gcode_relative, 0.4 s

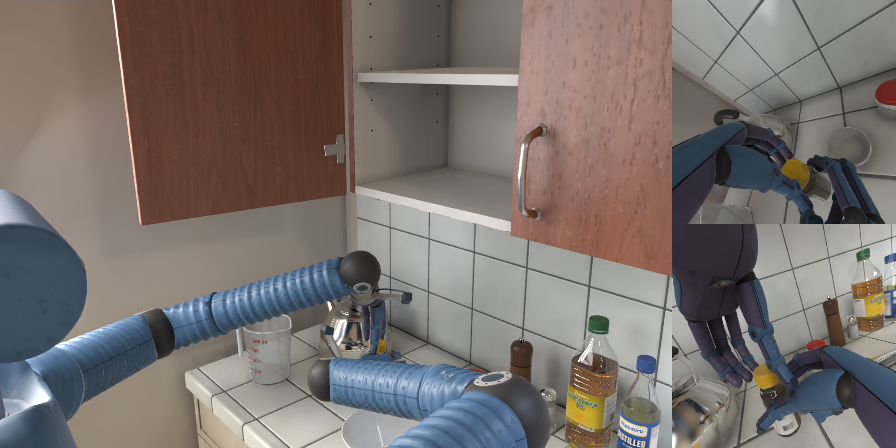R 795 353 89, 56 70 -45, 80 -60 6, 46, tips 15 12 145, 23 73 142, 6 73 143, -10 36 58. L 797 349 136, -1 -1 -100, -76 -65 1, 56, tips 14 -6 144, 23 -78 142, 6 -78 142, -10 -78 138. Camera -31 -595 783, 59 76 -27, 79 -62 -3

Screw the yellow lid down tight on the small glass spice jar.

T1 G91 G1 X-0.3 Y-0.5 Z-0.2 A0.0 B0.0 C0.0 S31.1
T2 G91 G1 X1.1 Y-1.9 Z0.0 A0.0 B0.0 C17.8 S57.4
